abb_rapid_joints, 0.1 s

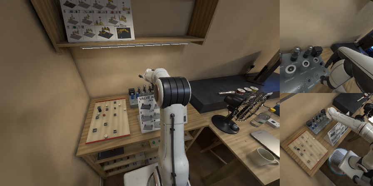R joints 11 24 90 -57 51 60, 720 -225 977, 4 -6 -100, 52 -85 7, 21, tips 21 37 177, 21 95 178, 9 62 105, -14 57 93, -30 55 84. Torso joints 465. Base. Camera 25 132 1545, 77 -21 -61, -27 -96 0
MoveAbsJ [11.0,24.2,90.1,-57.2,51.4,60.5], vmax, fine, tool0;
g_MoveTo 20.6;
Set_thumb [21.1,36.9,176.7];
Set_index [21.5,95.3,178.2];
Set_middle [9.2,62.2,105.3];
Set_ring [-14.1,56.5,93.5];
Set_little [-29.9,55.1,84.4];
Set_torso [464.6];
Set_base [0.0,0.0,0.0];

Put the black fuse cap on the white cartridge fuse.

MoveAbsJ [8.1,21.0,93.7,-54.5,49.5,57.0], vmax, fine, tool0;
g_MoveTo 20.8;
Set_thumb [21.3,36.9,176.7];
Set_index [21.4,96.0,178.2];
Set_middle [9.1,61.8,104.4];
Set_ring [-14.3,57.0,92.7];
Set_little [-29.6,55.0,84.4];
Set_base [-0.1,0.1,0.0];
